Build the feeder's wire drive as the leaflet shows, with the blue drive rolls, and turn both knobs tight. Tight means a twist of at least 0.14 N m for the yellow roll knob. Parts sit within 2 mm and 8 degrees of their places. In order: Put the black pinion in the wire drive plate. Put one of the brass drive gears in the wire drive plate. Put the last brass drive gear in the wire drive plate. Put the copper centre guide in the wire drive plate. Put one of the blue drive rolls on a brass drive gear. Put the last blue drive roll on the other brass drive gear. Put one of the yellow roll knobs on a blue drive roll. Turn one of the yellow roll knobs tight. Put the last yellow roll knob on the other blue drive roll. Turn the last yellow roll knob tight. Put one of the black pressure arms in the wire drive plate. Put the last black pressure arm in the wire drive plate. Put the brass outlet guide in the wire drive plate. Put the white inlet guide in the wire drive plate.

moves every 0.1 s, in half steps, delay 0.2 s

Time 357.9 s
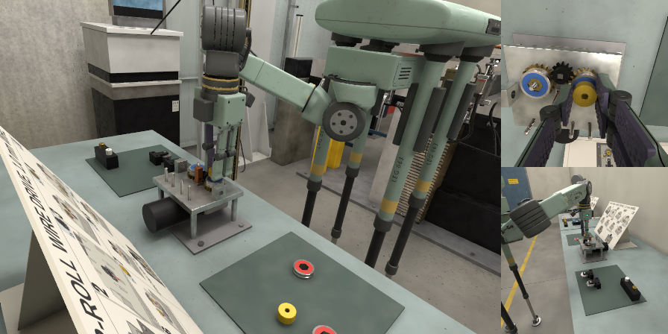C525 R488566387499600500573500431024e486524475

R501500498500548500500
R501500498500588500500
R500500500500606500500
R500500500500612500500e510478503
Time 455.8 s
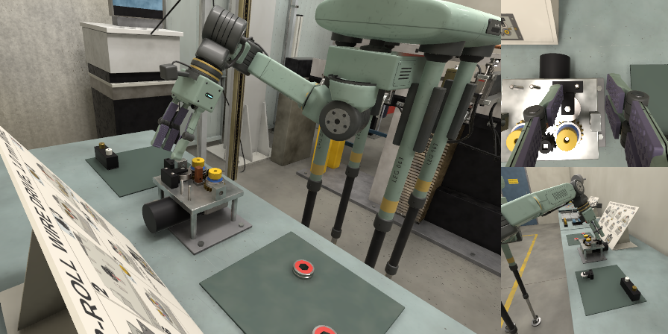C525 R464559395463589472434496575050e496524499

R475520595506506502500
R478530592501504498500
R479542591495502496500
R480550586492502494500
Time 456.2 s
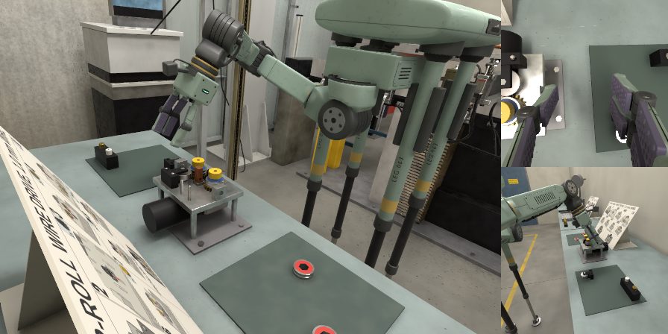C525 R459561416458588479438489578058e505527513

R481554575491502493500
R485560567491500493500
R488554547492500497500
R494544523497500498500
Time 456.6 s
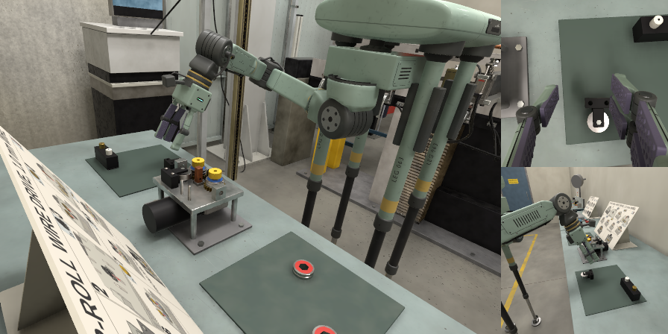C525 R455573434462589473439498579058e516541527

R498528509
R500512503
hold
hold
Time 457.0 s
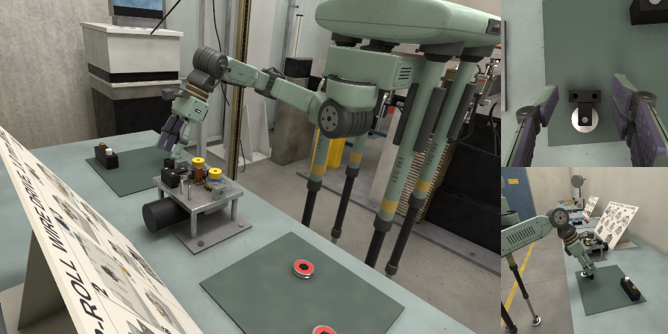C525 R453581440464588471439501579058e522549532

hold
R500516500
R500532503
R500534503
R500528500500500500492
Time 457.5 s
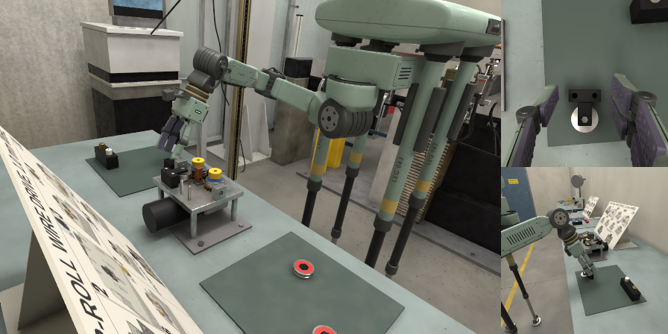C525 R453582439464589471439500579057e522550532

R500522500
R500518500
hold
R500502500
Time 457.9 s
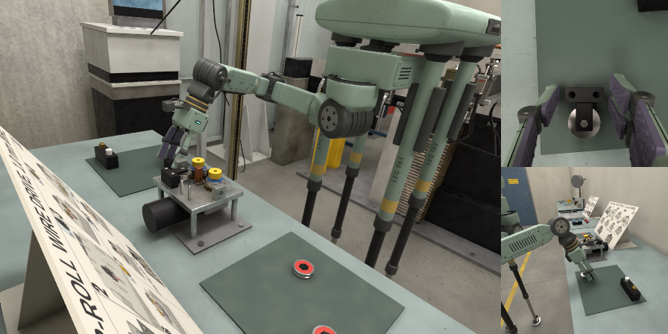C525 R453589440464589471439500579052e523553532

R500500500500500500479
hold
hold
hold
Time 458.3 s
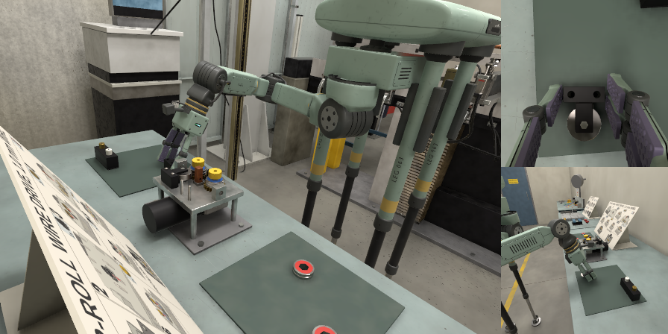C525 R453590440464589471439500579046e523554532

hold
hold
R500496500
R500482500
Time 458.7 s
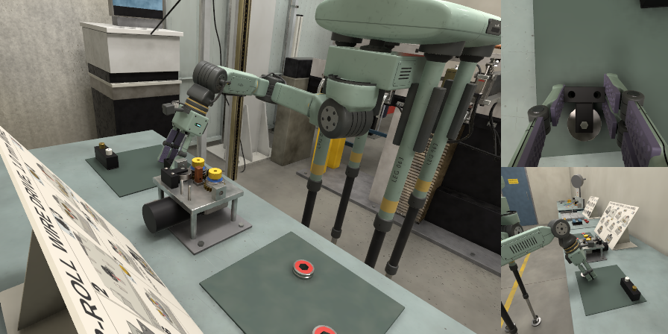C525 R453590440464589471439500579041e523554532

R500462500
R502442497
R505430491
R512426466
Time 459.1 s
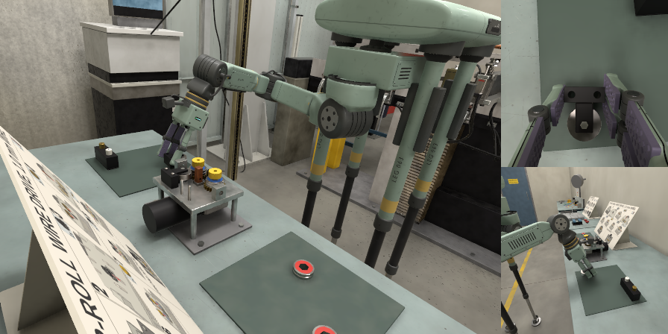C525 R454584440464589471439500579041e522552532

R522426441500498500500
R527428424
R528432417499498502500
R530446414499496502500
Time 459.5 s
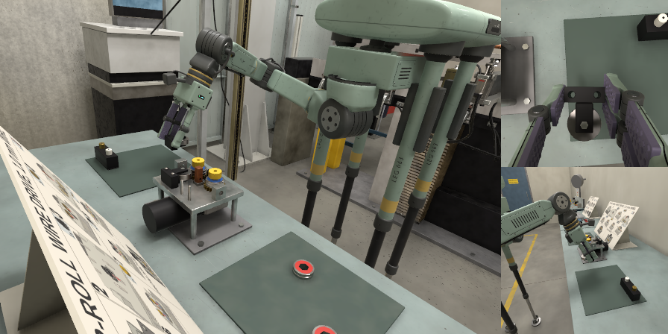C525 R457568430464589471438500579041e517541528

R532458408500496500500e450456437
R535472402500496500500
R537486399498496499500
R538494397497496500500
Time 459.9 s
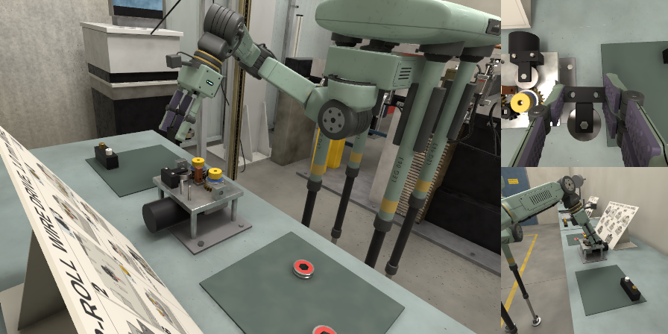C525 R464557410464589471436500577041e506529515

R537500399499496502500
R536504401500496500500e453490411
R531508412500496500500e452514416
R522518441e468516444
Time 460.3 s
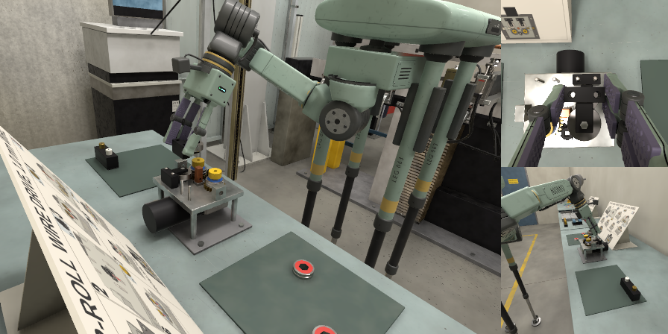C525 R472556388465589470434500575041e497520497

R511524467
R504520488
R501512498
R500506500
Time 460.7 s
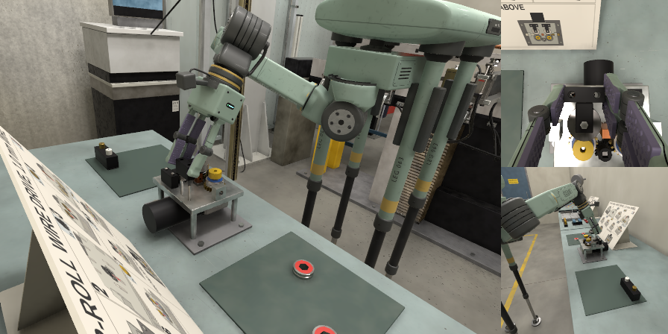C525 R476560376465589469433500575041e489522484

hold
hold
hold
R500504503500498500500
R500510503500496500500
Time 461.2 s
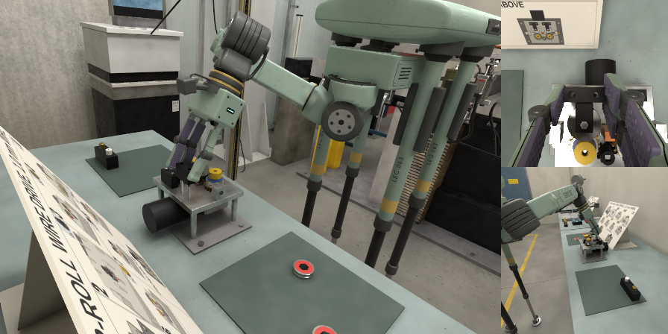C525 R476561376466589469433500574041e489523484

R500512500
R500510500
R500512500
R500518500
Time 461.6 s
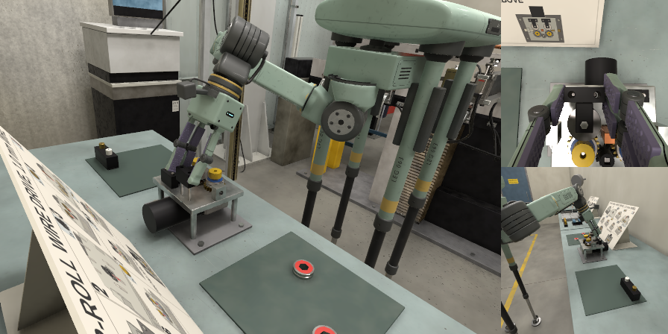C525 R476564376466589468432500573041e489525484

R500524500
R500526500
R502522501
R502516501
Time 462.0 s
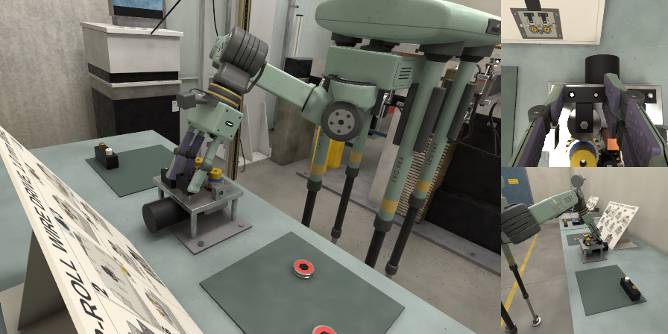C525 R476568376466589468432500573041e488526485

hold
hold
R500502500500500500510
R500502500500500500505
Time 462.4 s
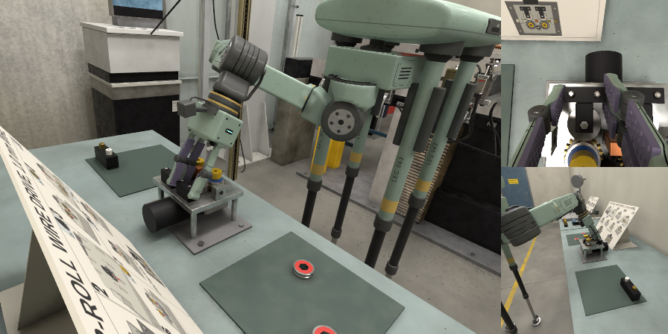C525 R476571376466589468432500573041e488528485

hold
hold
R500496500
R500474500
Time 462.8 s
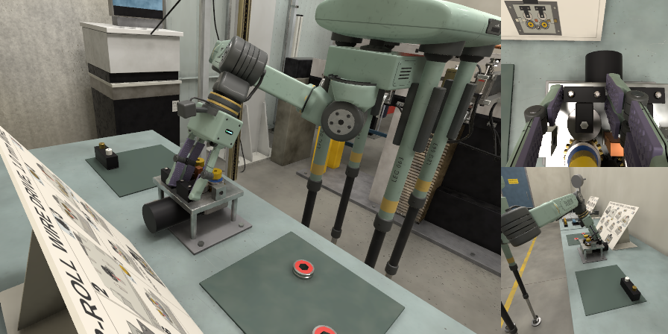C525 R476571376466588468432500573047e488528485

R498452503500498500500
R482444516505494504500
R465448531511490509483
R446466552517484514500
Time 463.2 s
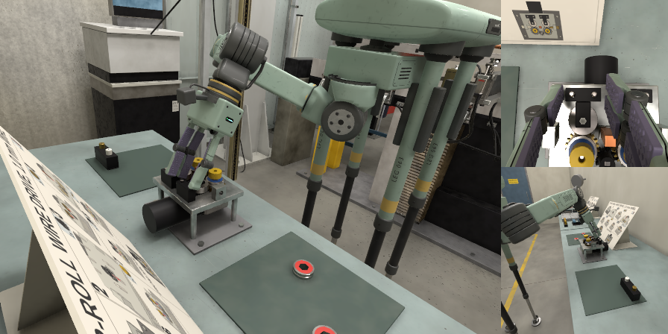C525 R476564377466588468431500572047e489526485

R430488565522478517500
R424498570525476517500
R423498571525478517500
R424500573523476516500
